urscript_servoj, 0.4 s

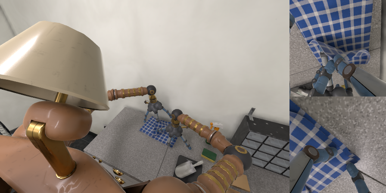R joints 37 82 -98 95 -98 83 69, 705 -143 931, -2 0 -100, -98 18 2, 37, tips 0 -14 179, 148 0 155, 0 42 179, -148 0 155. L joints 27 86 -87 81 94 -80 -102, 780 21 1045, 1 -26 -97, 91 41 -10, 0, tips 0 1 180, 116 0 177, 1 -16 180, -116 0 177. Torso joints 364. Camera -27 -231 1837, 75 35 -55, 43 -90 1
servoj([0.6418, 1.4355, -1.7111, 1.6571, -1.7099, 1.4493, 1.2100]) # right
rq_move(207) # right
set_thumb([0.000, -0.014, 0.179]) # right
set_index([0.148, 0.000, 0.155]) # right
set_middle([0.000, 0.042, 0.179]) # right
set_ring([-0.148, 0.000, 0.155]) # right
servoj([0.4684, 1.4949, -1.5216, 1.4192, 1.6338, -1.3879, -1.7717]) # left
rq_move(255) # left
set_thumb([0.000, 0.001, 0.180]) # left
set_index([0.116, 0.000, 0.177]) # left
set_middle([0.001, -0.016, 0.180]) # left
set_ring([-0.116, 0.000, 0.177]) # left
set_torso([0.364])

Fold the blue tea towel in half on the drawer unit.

servoj([0.6406, 1.4340, -1.7129, 1.6543, -1.7123, 1.4468, 1.2095]) # right
rq_move(216) # right
set_middle([0.000, 0.035, 0.179]) # right
servoj([0.4675, 1.4946, -1.5215, 1.4167, 1.6344, -1.3884, -1.7731]) # left
set_thumb([0.000, -0.028, 0.160]) # left
set_index([0.115, 0.000, 0.177]) # left
set_middle([0.000, 0.024, 0.150]) # left
